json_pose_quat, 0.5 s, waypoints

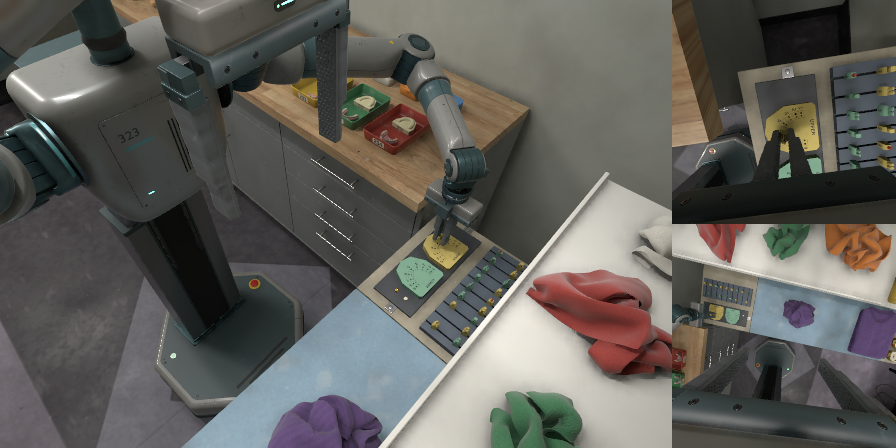R 520 -55 650, 0 0 -100, 0 -100 0, 128. L 534 436 53, 0 0 -100, 100 -8 0, 14. Base. Camera 750 -243 914, -41 48 -77, 76 65 0
{"right": {"position": [0.520, -0.055, 0.650], "rotation": [0.001, 1.000, 0.000, -0.001], "gripper": 0.128}, "left": {"position": [0.534, 0.436, 0.053], "rotation": [0.001, -0.734, -0.679, 0.001], "gripper": 0.014}, "base": [0.000, 0.000, 0.000]}

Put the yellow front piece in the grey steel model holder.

{"right": {"rotation": [0.000, 1.000, 0.000, -0.001]}, "left": {"position": [0.535, 0.437, 0.047], "gripper": 0.009}}
